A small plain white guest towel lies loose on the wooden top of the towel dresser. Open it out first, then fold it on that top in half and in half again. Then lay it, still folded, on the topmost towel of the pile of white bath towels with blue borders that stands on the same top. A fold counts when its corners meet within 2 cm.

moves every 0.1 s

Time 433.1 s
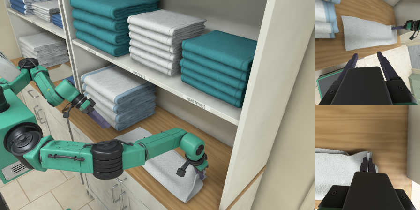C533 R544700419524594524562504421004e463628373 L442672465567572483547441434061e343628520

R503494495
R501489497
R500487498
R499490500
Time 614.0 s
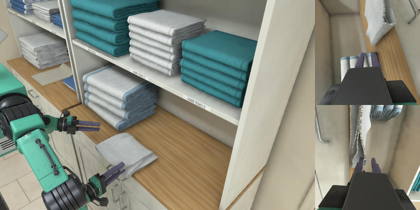C533 R463695428566500575500400500024e440635347 L429686482597521516480598497020e310647500

hold
hold
R500501500500500500488
R500503500500500500476
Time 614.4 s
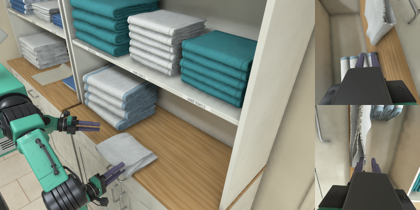C533 R463695428566500575500400500009e440635347 L429686482597521516479598496020e310647500

R499504500
R499503500
hold
hold
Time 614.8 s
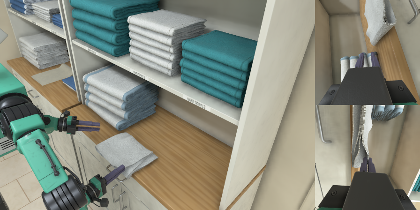C533 R463696429566500575500400500003e440636347 L429686482597521516479598496020e310647500

R499498500
R500496500499500499500
R501490501497500496500
R502483503494500493500
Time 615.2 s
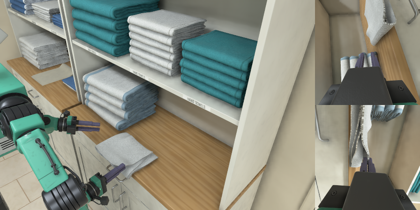C533 R464693429566500575497400503003e440635347 L429686482597521516479598497020e310647500

R503480503493500491500
R504480503493499491500
R505486500494500493500
R506493497496500495500
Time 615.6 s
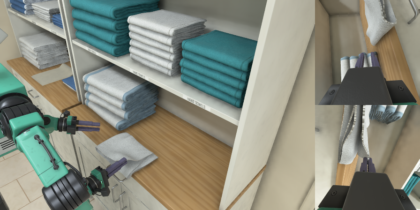C533 R466687430566501576486402513003e443629345 L429686482597521516480598497020e310647500

R505498495
R504499495500500498500
hold
hold
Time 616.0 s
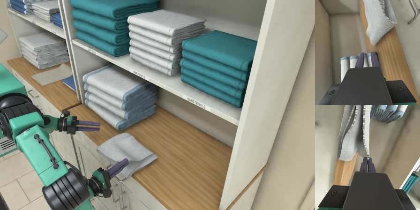C533 R468687428565499576484402513003e443628345 L429686482597521516479598496020e310647500

hold
hold
R500506496501500502500
R500513492504500504500
R499517491507500505500
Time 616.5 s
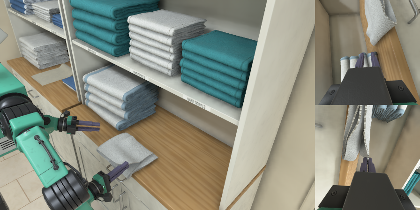C533 R468691426565499576488401509003e443629345 L429686482597521516479598496020e310647500

R499519491509500506500
R499518493510500505500
R498514496509500504500
R498508498506500503500
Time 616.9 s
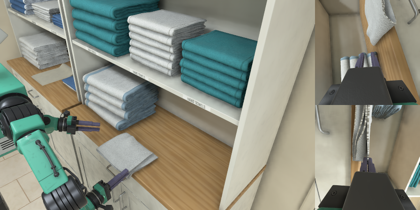C533 R468698424565493575495400496003e439637348 L429686482597521516479598496020e310647500

R499503499502500501500
hold
hold
R499496499500500500513
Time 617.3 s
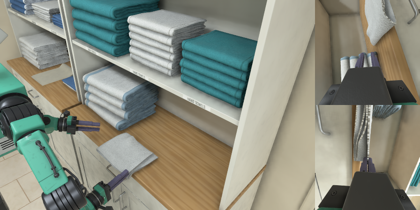C533 R468698424565493575495400495003e439638348 L429686482597521516479598497020e310647500

R499493499501500500525
R499493499502500499500
R498494499503500497512
R496496497505500496500
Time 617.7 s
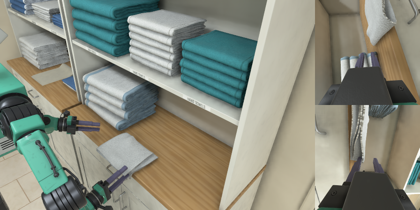C533 R467696423565489575493401492036e439638348 L429686482597521516479598497020e310647500

R494499494505500496514
R491500490505500496500
R488500488504500496515
R485501486
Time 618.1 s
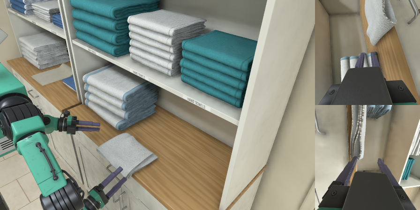C533 R463696419564481574487402486065e437641348 L429686482597521516479598496020e310647500

R484504486500500500515
R487508490
R491511495499500501500
R495507499
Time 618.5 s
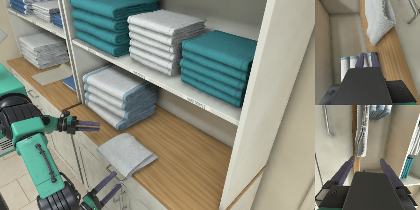C533 R459700415564482575489402487080e434643348 L429686482597521516479598497020e310647500

hold
hold
hold
L493500486501496498513
R500500500 L488501472501492496527
